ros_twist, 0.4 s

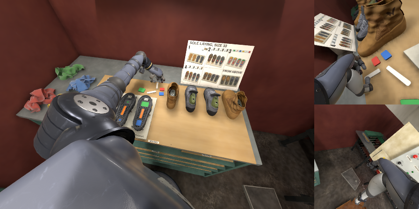R 423 -421 364, 0 0 -100, 91 -42 0, 96, tips 15 -12 123, 21 106 124, 4 106 125, -13 107 122, -28 104 102. L 565 508 38, 0 0 -100, -65 76 0, 13, tips 17 -27 106, 17 -67 107, 6 -43 74, -10 -41 66, -22 -39 59. Base. Head 45 53. Camera 103 52 642, 42 42 -80, 70 -71 0

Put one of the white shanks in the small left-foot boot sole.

right_twist: {linear: {x: 0.000, y: 0.000, z: 0.000}, angular: {x: 0.00, y: 0.00, z: 0.00}}
right_gripper: {position: 0.096}
right_thumb: {thumb_x: 0.000, thumb_y: 0.000, thumb_z: 0.000}
right_index: {index_x: 0.000, index_y: 0.000, index_z: 0.000}
right_middle: {middle_x: 0.000, middle_y: 0.000, middle_z: 0.000}
right_ring: {ring_x: 0.000, ring_y: 0.000, ring_z: 0.000}
right_little: {little_x: 0.000, little_y: 0.000, little_z: 0.000}
left_twist: {linear: {x: -0.001, y: -0.003, z: -0.035}, angular: {x: 0.00, y: 0.00, z: 0.00}}
left_gripper: {position: 0.013}
left_thumb: {thumb_x: 0.000, thumb_y: 0.000, thumb_z: 0.000}
left_index: {index_x: 0.000, index_y: 0.000, index_z: 0.000}
left_middle: {middle_x: 0.000, middle_y: 0.000, middle_z: 0.000}
left_ring: {ring_x: 0.000, ring_y: 0.000, ring_z: 0.000}
left_little: {little_x: 0.000, little_y: 0.000, little_z: 0.000}
cmd_vel: {linear: {x: 0.000, y: 0.000}, angular: {z: 0.000}}
head: {pan: 0.00, tilt: 0.00}
